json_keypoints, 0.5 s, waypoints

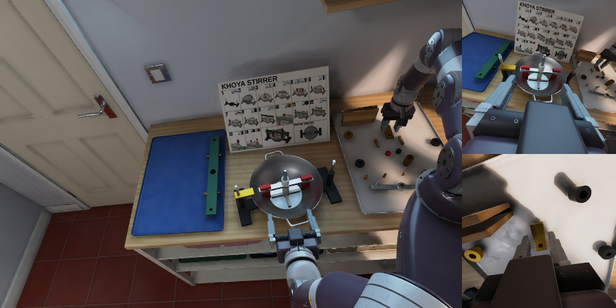R 68 -658 31, 0 0 -100, -98 -19 0, 38. L 380 -131 228, 29 -87 -40, -95 -32 0, 94. Base. Camera 338 150 937, 29 -52 -80, -95 -27 -18
{"right": {"points": [67.3, -658.0, 151.1, 96.4, -652.5, 31.2, 39.0, -663.7, 31.0]}, "left": {"points": [345.3, -26.8, 276.4, 326.5, -149.1, 228.1, 434.5, -112.8, 228.5]}, "base": [0.0, 0.0, 0.000]}

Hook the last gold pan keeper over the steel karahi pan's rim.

{"right": {"points": [67.0, -657.4, 137.2, 96.0, -652.0, 17.3, 38.7, -663.3, 17.1]}, "left": {"points": [345.3, -27.0, 276.3, 326.5, -149.3, 228.0, 434.5, -113.1, 228.5]}}
